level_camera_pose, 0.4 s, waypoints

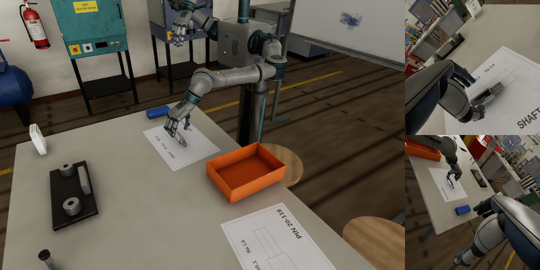R -86 324 1227, 0 100 0, -45 0 -89, 93, tips 15 -10 122, 21 103 119, 4 105 123, -13 105 119, -28 101 98. L -109 557 808, -1 100 0, 88 1 47, 52, tips 15 -14 122, 21 -81 123, 4 -81 123, -12 -82 120, -27 -83 106. Camera 1492, -1 59 81, 100 2 0
R479581557500600500455500411093t500500500i500500500m500500500r500500500l500500500 L473639452499600500588501547052t500500500i500500500m500500500r500500500l500500500

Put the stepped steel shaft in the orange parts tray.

L473650452499600500588501547052l500499500
